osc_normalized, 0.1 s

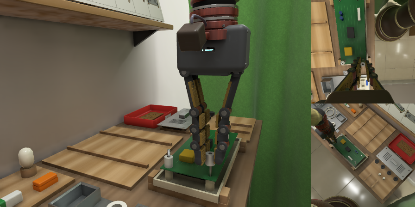R 569 -51 907, -1 0 -100, -79 62 1, 12. Camera 705 248 1056, -16 -96 -22, -98 18 -3

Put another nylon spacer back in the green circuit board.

[-0.001, 0.000, -0.021, 0.000, 0.000, 0.000, 0.88]
